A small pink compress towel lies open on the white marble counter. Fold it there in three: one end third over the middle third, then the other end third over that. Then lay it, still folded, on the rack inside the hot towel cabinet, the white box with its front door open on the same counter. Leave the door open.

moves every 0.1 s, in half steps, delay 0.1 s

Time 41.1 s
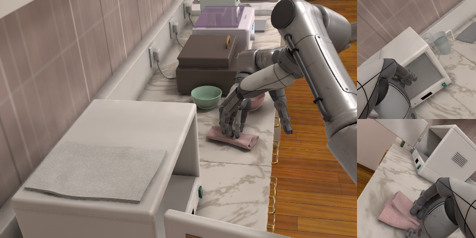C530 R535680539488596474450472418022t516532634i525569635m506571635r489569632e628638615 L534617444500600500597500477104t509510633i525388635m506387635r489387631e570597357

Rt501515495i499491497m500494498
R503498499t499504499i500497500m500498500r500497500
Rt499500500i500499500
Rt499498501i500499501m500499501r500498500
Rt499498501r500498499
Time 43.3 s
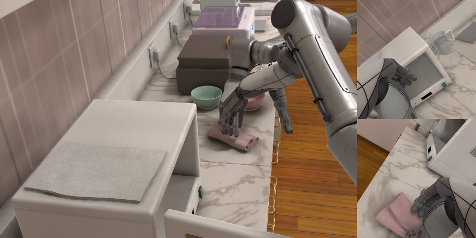C530 R533676536501600501453501412034t514526634i525576635m506576635r489576631e613629611 L534617444500600500597500477104t509510633i525388635m506387635r489387631e569597357

R503506502
hold
hold
hold
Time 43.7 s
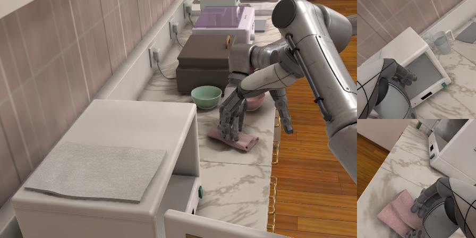C530 R534679536500600501453501412033t514526634i525575635m506575635r489576631e613630611 L534617444500600500597500477104t509510633i525388635m506387635r489387631e570597357

hold
Ri499500501
Rt501504500i500499501m500499501r500497500
Rt501508500i500495500m500495501r500494500
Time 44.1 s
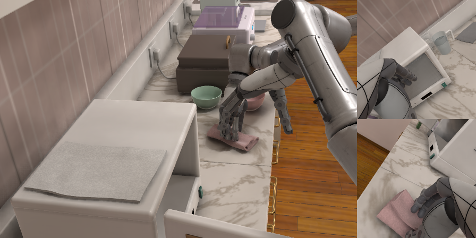C530 R533679535500600501453501412033t515526634i525575636m506574635r489576631e613630611 L534617444500600500597500477104t509510633i525388635m506387635r489387631e570597357

Rt502510500i500492500m500492501r500491500
R502500501t502510500i500490500m500490500r500490500
Rt501505500i500494500m500494500r500495500
Ri500496500m500498500r500496500
